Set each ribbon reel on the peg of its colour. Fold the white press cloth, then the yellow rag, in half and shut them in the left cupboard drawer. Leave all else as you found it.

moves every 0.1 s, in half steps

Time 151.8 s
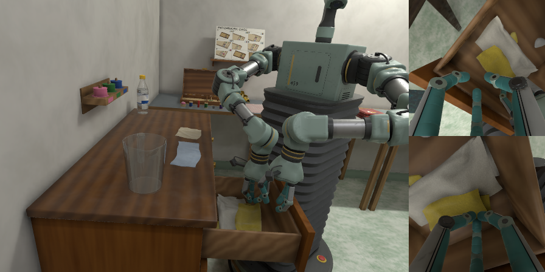C521 R554630441500600500586500551005t500489647i509505646m491505647e525540497 L564611408486599502404486524032t500524646i521488646m480488647e637538394

R501424504e484440496 L609454504523422537500
R500418508e480440503 L612472504527424535500
R500416520 L612490504532426535500
R499416530 L609508504535426535500
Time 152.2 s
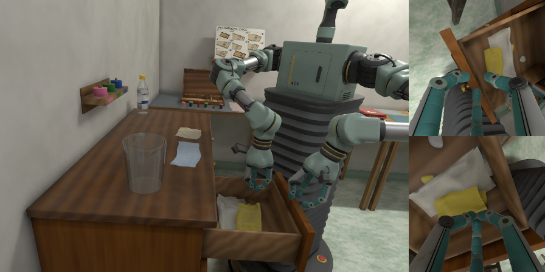C521 R554617442500600500586500551006t500489647i510505647m491505647e521531497 L582606409465593507408467479032t500524646i521488646m480488647e667540394

R499418541 L600528504540428534500
R499418547 L591544503544430533500
R500420548 L574562503547432533500
R499426547 L555580501552434533500
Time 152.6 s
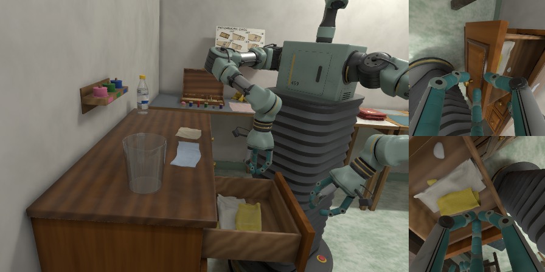C521 R554605449500600500586501551006t500489647i510505647m491505647e516521502 L595614409445583510431462438032t500524646i521488646m480488647e691539401

R499434541 L534590503551440531500
R500446534 L511594503548448528500
R500456528 L494592503544456524500
R500466523 L484582501535464518500
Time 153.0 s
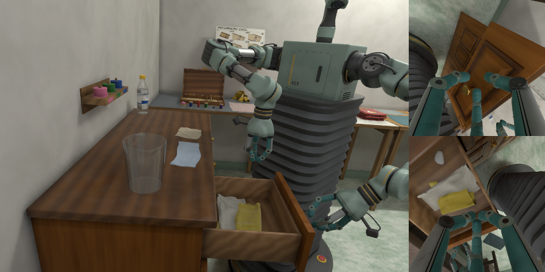C521 R554596454500600500586500551006t500489647i510505647m491505647e512514505 L597629409430570513458474413032t500524646i521488646m480488647e696545405

R500470520 L483568500528472514500
L486542500517482509500
hold
hold
